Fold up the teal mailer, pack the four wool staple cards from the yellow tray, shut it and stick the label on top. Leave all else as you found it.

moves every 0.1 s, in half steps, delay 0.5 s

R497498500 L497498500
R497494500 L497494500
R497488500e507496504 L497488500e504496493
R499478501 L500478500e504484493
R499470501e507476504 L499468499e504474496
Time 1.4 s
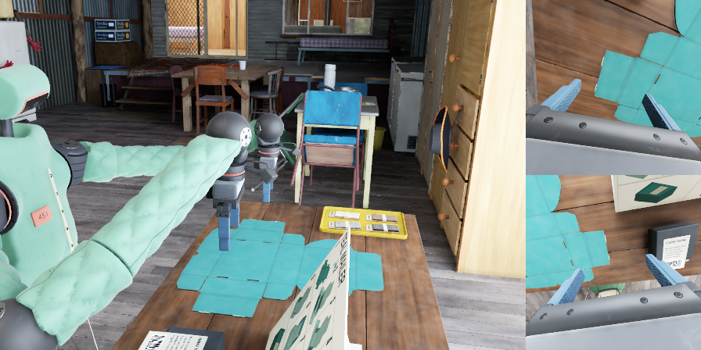C518 R488611487500600500489500401110e415610399 L511637621500600500489500401110e447633717

R497464500e507470504 L497462500e506470494
R497452500e508466506 L497452500e507466493
R497448500e510464507 L497450500e507464490
R497450500e508462506 L497450500e506462492
R497452500e507458504 L499452501e506460492
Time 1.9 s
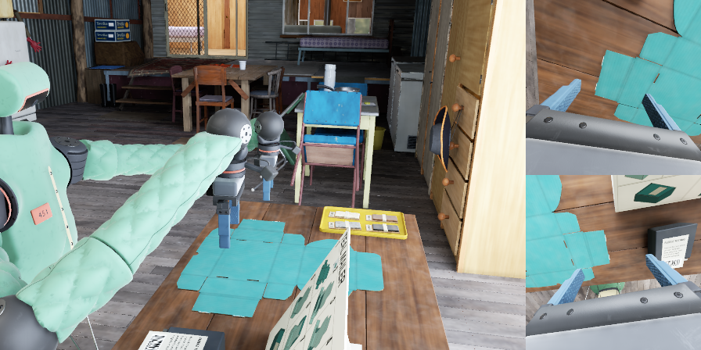C518 R488609487500600500489500401110e415607399 L511635621500600500489500401110e447631717

R497450500e507458504 L499450501e504458493
R497452500e507460504 L497452500e504458493
R499450501e508458506 L497450500e504456493
R499452501e508458506 L497452500e506458492
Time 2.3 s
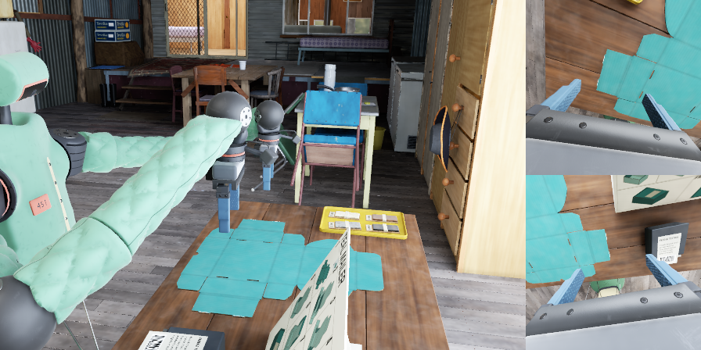C518 R488599487500600500489500401110e415597400 L511625621500600500489500401110e448621716

R497450500e507458504 L500450500e506456492
R497452500e507458504 L499450499e506458492
R497452500e507458504 L497450500e506458492
R497450500e508458506 L497452500e504458493
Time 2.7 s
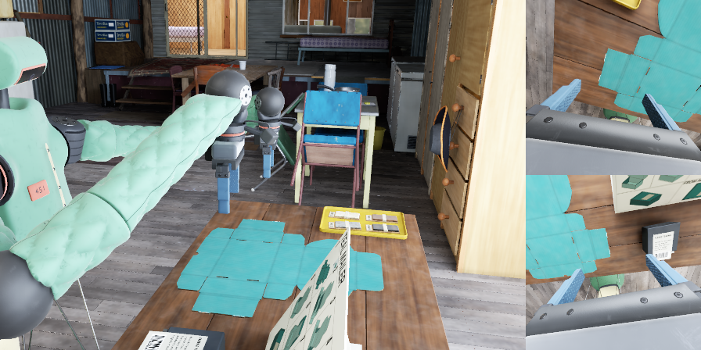C518 R488590487500600500489500401110e415590399 L511616621500600500489500401110e448614716

R497450500e508460506 L497452500e504458493
R497450500e508458506 L497450500e506456492
R497450500e508456506 L497448500e506456492
R497450500e508456506 L497450500e506456492
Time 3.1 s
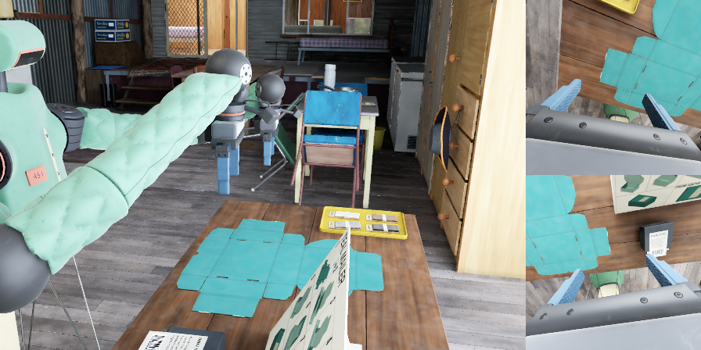C518 R488579487500600500489500401110e415577399 L511605621500600500489500401110e448601716

R497450500e508458506 L497450500e506458492
R497450500e508458506 L497450500e506458492
R497450500e508458506 L497450500e506456492
R497450500e508458506 L497450500e506456492
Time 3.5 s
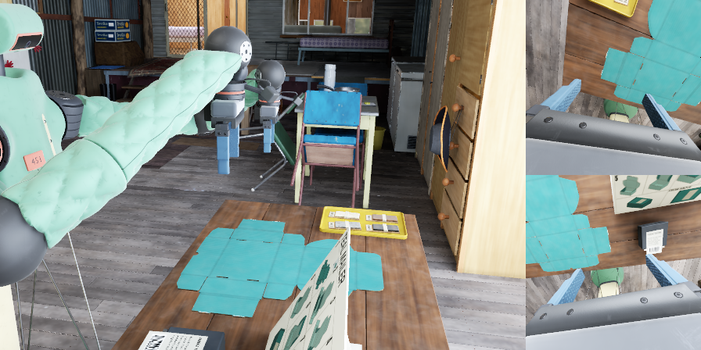C518 R488569487500600500489500401110e415567399 L511595621500600500489500401110e447591716

R497450500e508458506 L497450500e506458492
R499450501e508458506 L497450500e507458490
R499454501e508458506 L497454500e506458492
R497462500e507464504 L497462500e504462493
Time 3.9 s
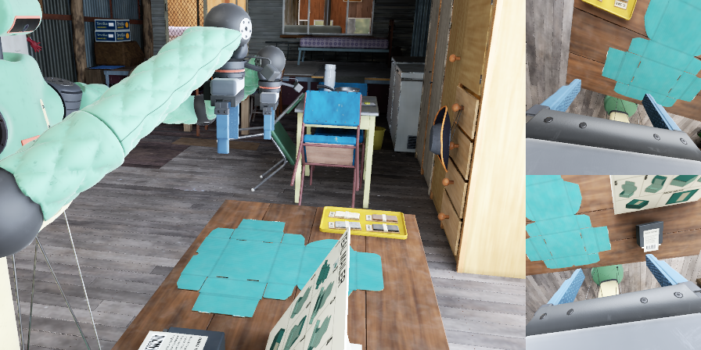C518 R488559487500600500489500401110e415557399 L511585621500600500489500401110e447581717

R497472500e506474503 L497472500e504472493
R497480500e507484504 L499478499e507486490
R497490500 Le509498489
hold
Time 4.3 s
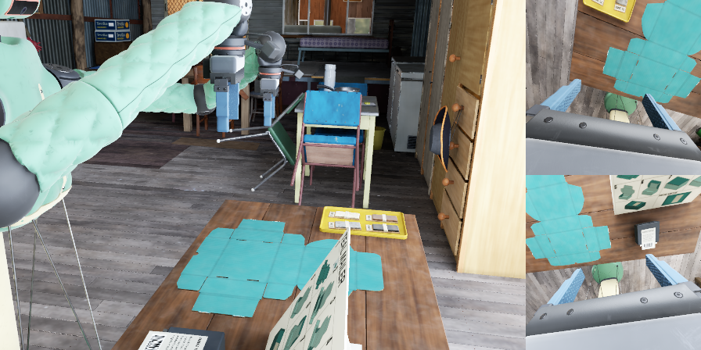C518 R488551487500600500489500401110e415550399 L511576621500600500489500401110e447574717

hold
hold
hold
B500503498
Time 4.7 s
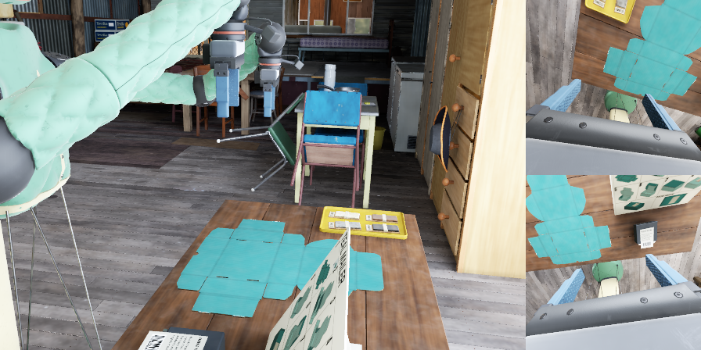C518 R488545487500600500489500401110e415543399 L511570621500600500489500401110e447567717

B499513490
B498526479
B498538470
B498544467
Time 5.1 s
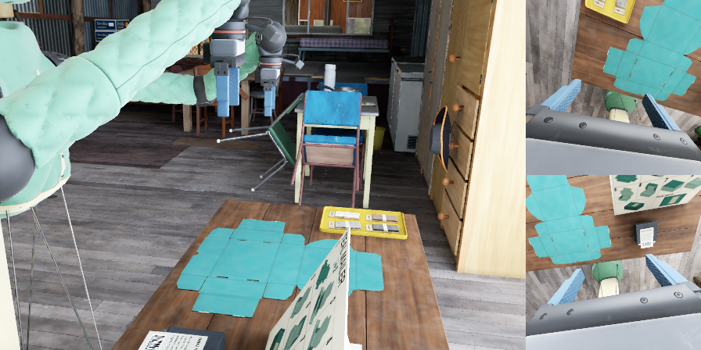C518 R488545487500600500489500401110e415543399 L511570621500600500489500401110e447567717

B498543468
B498537472
B499525481
hold
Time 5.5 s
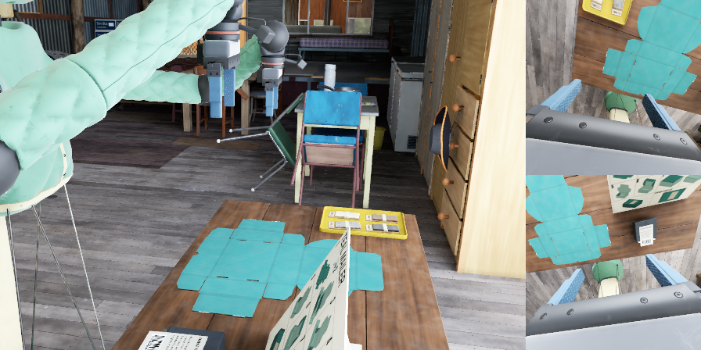C518 R484545486500600500484500401110e406543404 L514570620500600500484500401110e455567720

hold
hold
hold
hold
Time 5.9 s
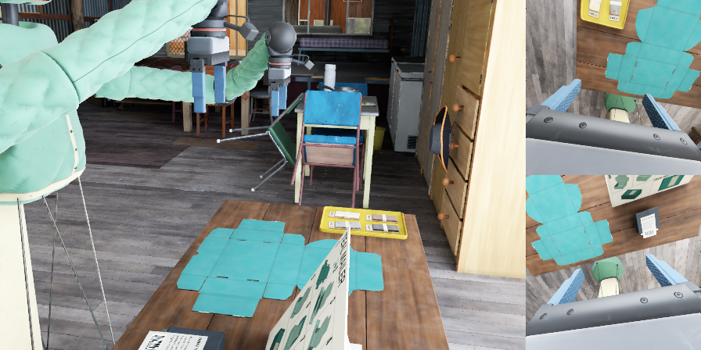C518 R479544492500600499476499403110e395543412 L519570622500600500476499403110e466567723

L498498510
hold
hold
hold
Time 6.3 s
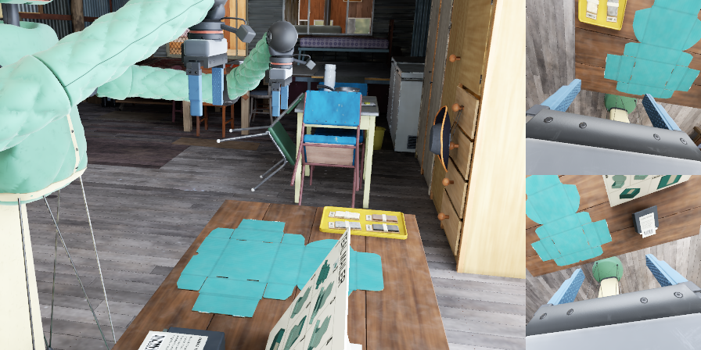C518 R478545489500600500476500403110e393543413 L519570619500600500476500403110e469567723

hold
R507528504500500500491e501494501 L500520497500500500492e501496499
R517560512500500500480e496480499 L504544493500500500480e497488508
R527584516500498500500e496472499 L509564492500498500500e499480507
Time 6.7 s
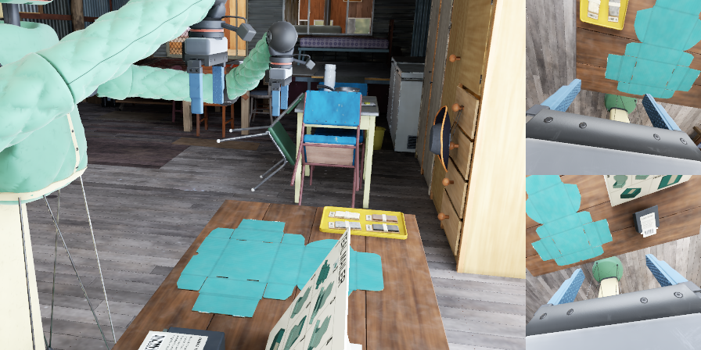C518 R478544491500600500476500403110e394543414 L519570621500600500476500403110e468567724

R530594516500498500482e503472503 L510570490500498500477e497476511
R531600515e514500509 L510576490e499478507
R532600516500498497488e525528512 L511578489499498499487e503494497
R531600517e531544515 L511578489e504518490
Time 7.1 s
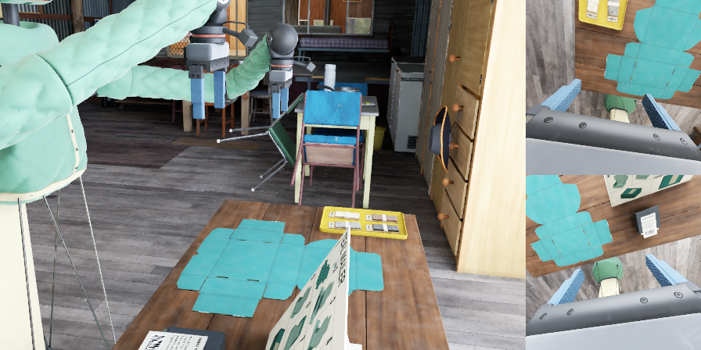C518 R480551491499600500476500403096e392540413 L520575620500600500476500403100e468565725

R531600517501498499488e534548517 L510578487500498500488e507534482
R531602517e534550520 L510580487e507538482
R531600517500500500488e535548522 L510578487499498499487e509536477
R531602517499500499500e538548524 L509580489
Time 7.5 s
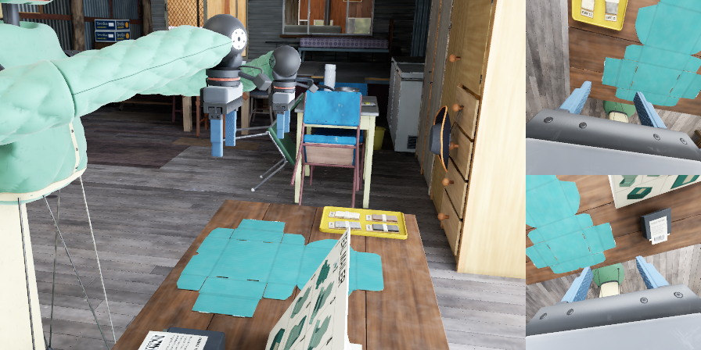C518 R486569494499600500477499403068e392537413 L522589618500600500477500403067e467561728

R531600517499498499489 L510578487499500499487e507540476
R531598515e535552527 L510578487500500500500e507532476
R531600517501498499488e534556529 L510576487500498500488
R531608517e538558533 L509584489
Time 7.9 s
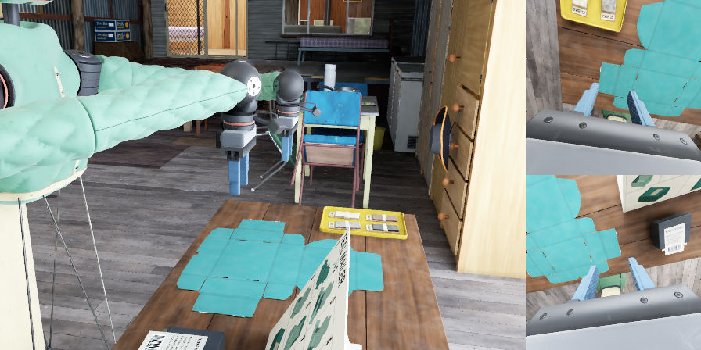C518 R493591498499600500478500402044e397546415 L525607615499600500478500402042e467565727

R532598516501498499490 L511576486500498497493
R531600517 L509580489
R528600514499498499492 L506578492500498500495
R522604514 L504578493
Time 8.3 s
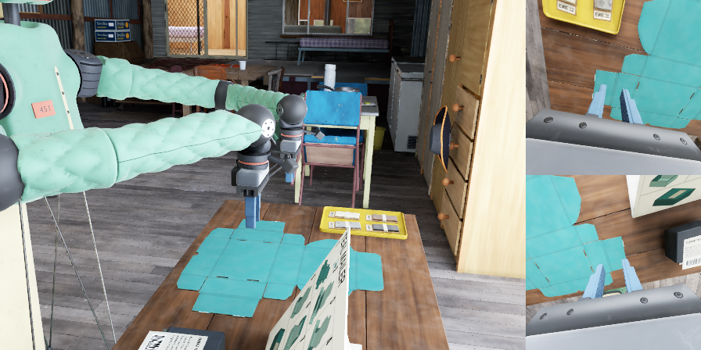C518 R501613501499600499479499402021e403554419 L528624613499600500479500402016e467572724

R518600510 L503572494
R508586506501500499500 L503558497
R501570501 L499548499e503524480
R499538499 L499526499e504512484
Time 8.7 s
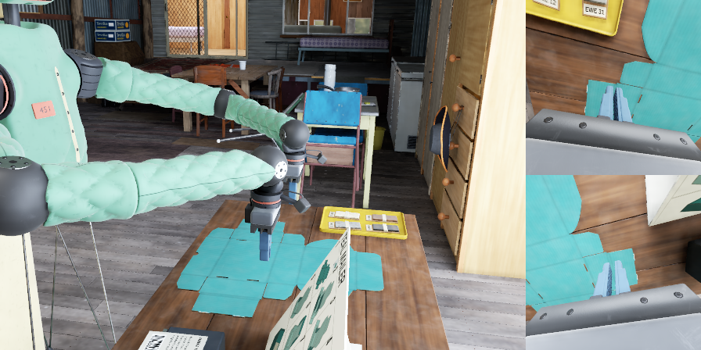C518 R508638505499600500480500402000e410567427 L530644610500600500480500402000e467581720

R499512499
hold
R497496500
hold
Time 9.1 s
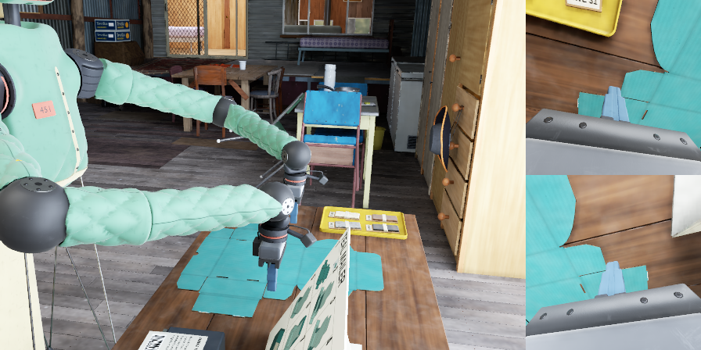C518 R511656507499600500480500402000e413575430 L531657609499600500481500402000e467586718

hold
R497494500 L496494499
hold
hold
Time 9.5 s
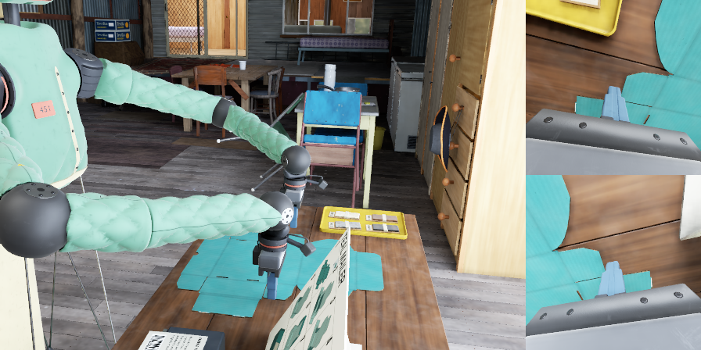C518 R511659507500600500480500402000e413577431 L531659609499600500481500402000e467587718

hold
R500510503 L500510497
R503522506 L501522493
R503522506 L500522492
R501512504 L499514493
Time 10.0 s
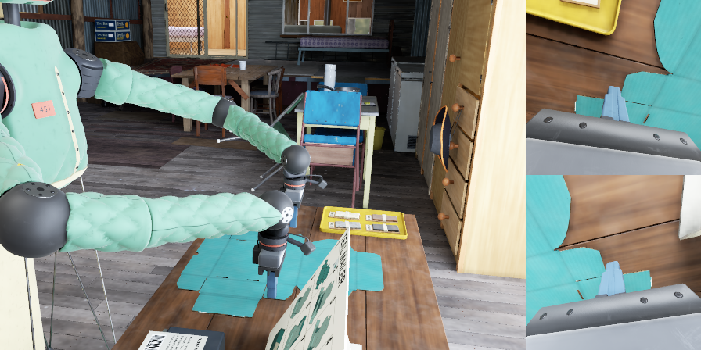C518 R511659507500600500480500402000e413577431 L531659609499600500481500402000e467587718

R499508504 L496508496
R497506506 L496504496
R497502506 L496502493
R499502507 L496502490
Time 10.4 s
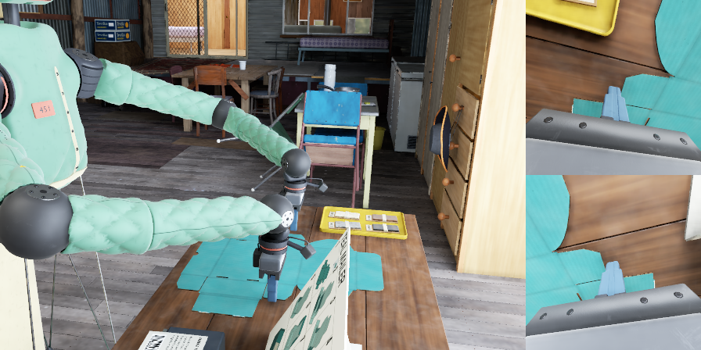C518 R512663508499600500480500402000e414579432 L531662608499600500481500402000e467589716

L496500490
L496500490
L497490491493500501500
L497480491483500503500
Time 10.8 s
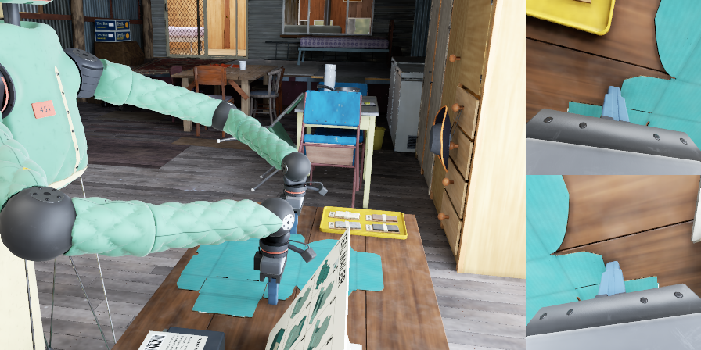C518 R512664508500600500480500402000e414579433 L531664607500600500481500402000e467590715

L496464490472500505500
L493454484465502507500
L492452472462500507500e486506520
L489454457462500507500
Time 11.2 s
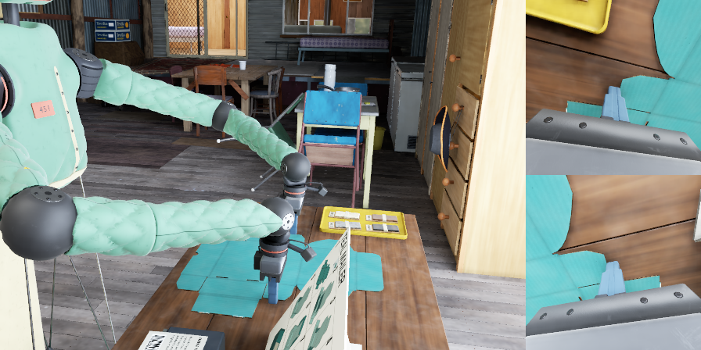C518 R512664509499600500480500402000e414579433 L531663606499600499481499402000e467590715

L485458436466500505500
L483472422479500504500
L483488419500500500500
L484506421518500496500
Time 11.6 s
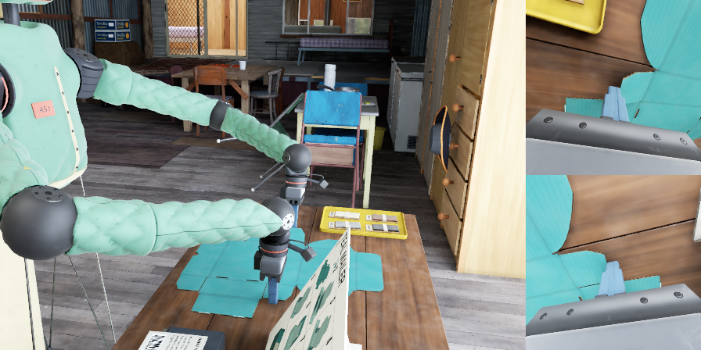C518 R512664509499600499480499402000e414580433 L530656604495597477481476405000e463590722

L485524431526500495500e549504410
L486536446527500493500
L492538466526500495500
L495532480518500496500
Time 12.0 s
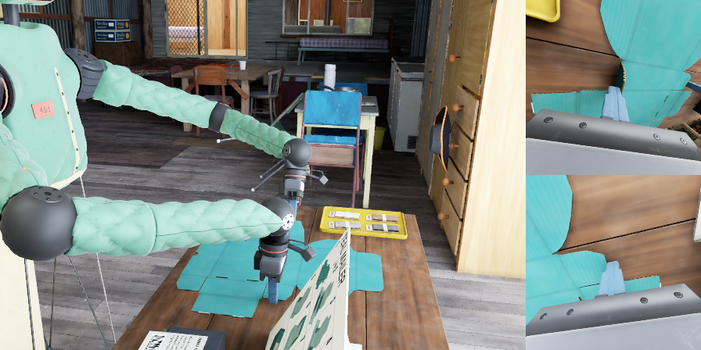C518 R512664509500600500480500402000e414580433 L528650592492592462482461409000e463593720

L497522491511500497500
L496516496
R500502506 L497512500
L497510500
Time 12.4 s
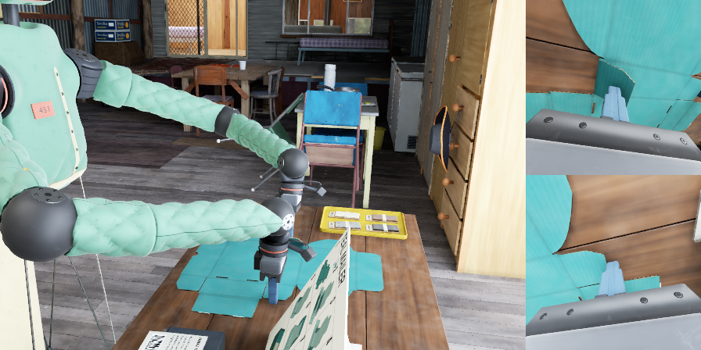C518 R512664509499600500480500402000e414580433 L525657578496598482481481404000e472594702

R500502508 L497510500
R500500508 L497514500
R501492510509500497500 L497516500
R500480511518500496500
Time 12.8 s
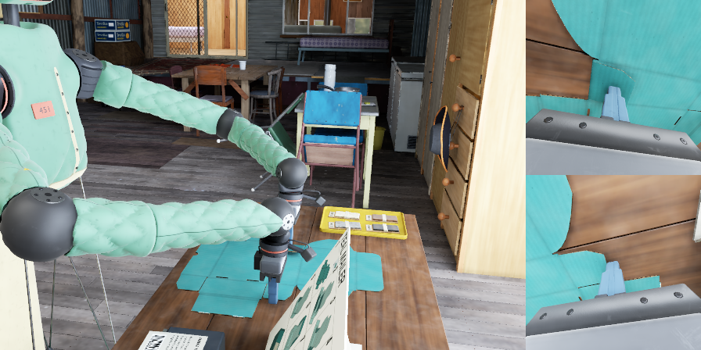C518 R512664509499600500480500402000e414580433 L525662577497599487481487403000e474595699

R500466514528498495500
R503458520535498493500
R505454531540500492500
R508452545540500492500
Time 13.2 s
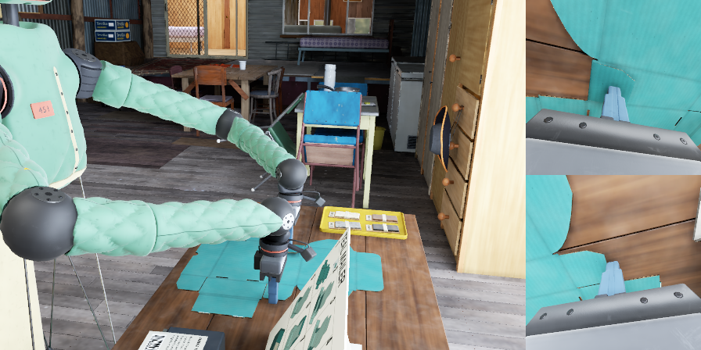C518 R512663509500600501480501402000e414580433 L525662577498599487481487403000e474595698

R511462565533500493500
R515474581520500495500
R515488584500500500500e552504544
R512504581483500503500e571492559 L497514503
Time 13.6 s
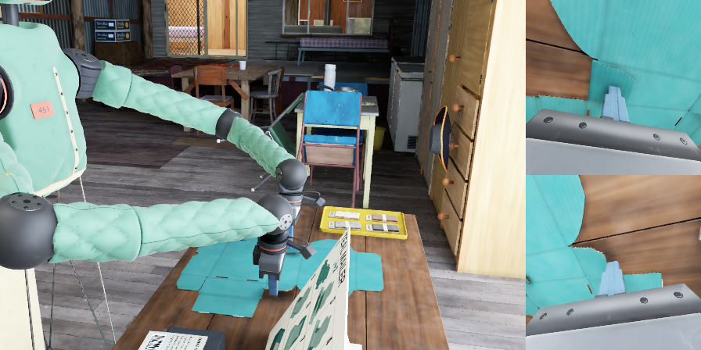C518 R513656511504597524481524405000e407582428 L525662577498599487481487403000e473595698

R512524569473500504500 L497508503
R509536552473500504500 L497502500
R504536533476500504500 L497502500
R500530520482500504500
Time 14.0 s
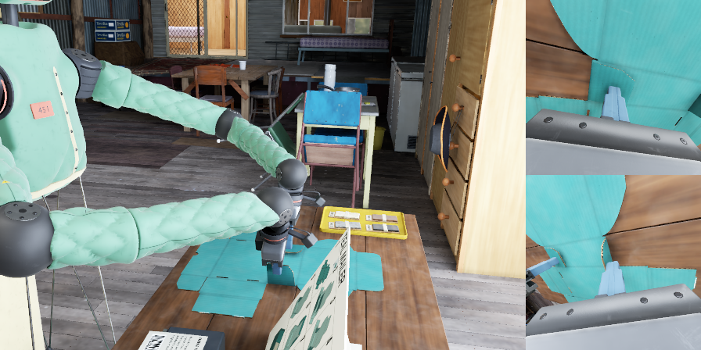C518 R516650526507593536482537409000e411584432 L525662577497599487481486403000e473595698

R498522510489500503500
R497516506
R497510500
R497506500
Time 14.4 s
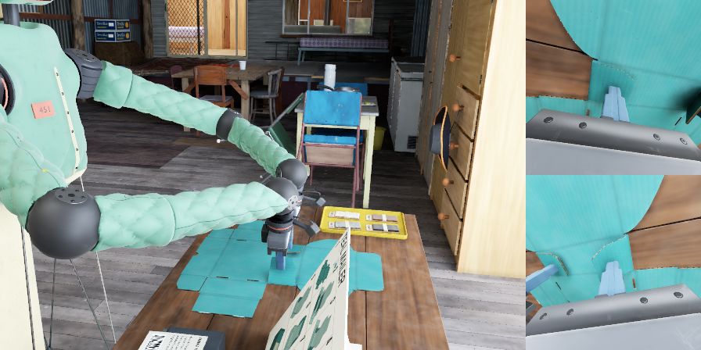C518 R518657537504598520481521404000e421583441 L525662577497599487481486403000e474595698

hold
hold
R490476473 L500474528
R479450445 L501448558
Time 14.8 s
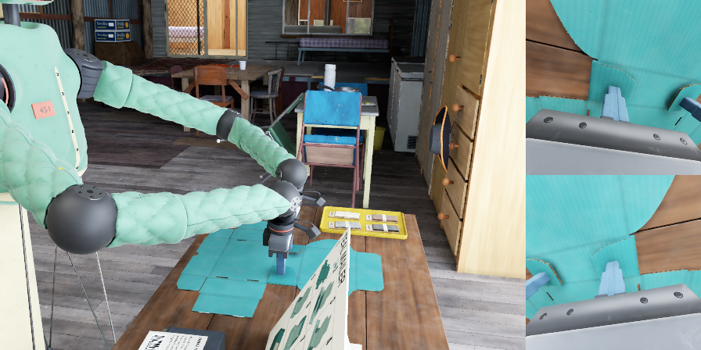C518 R518661539502599513481513403000e426583446 L525662577497599487481486403000e473595698

R460434427497500500500 L489432580503500500500e487460561
R440436427493500501500 L471438587507500499500
R419454437489500503500 L448456587511500497500
R403476447486500503500 L430476583514500497500
R394492461486500503500 L414492575516500499500
